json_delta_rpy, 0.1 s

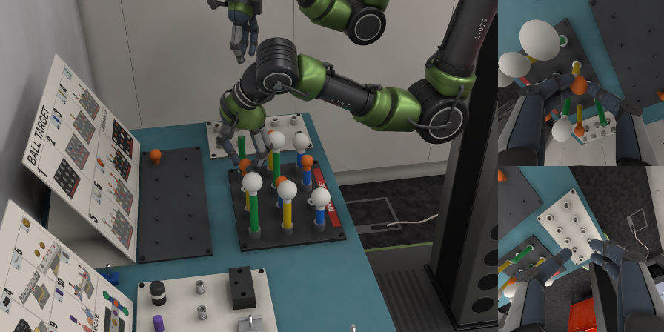R 497 -112 206, 0 0 -100, -45 -89 0, 26, tips 0 -22 146, 12 21 147, -12 21 147. L 537 225 135, 1 0 -100, 83 -56 1, 17, tips 0 17 144, 12 -18 146, -12 -18 146. Base. Camera 616 1215 843, -7 -81 -59, -99 12 -4

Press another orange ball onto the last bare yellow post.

{"left": {"position": {"x": 0.1, "y": 0.2, "z": -1.3}, "grip": 0.02}}
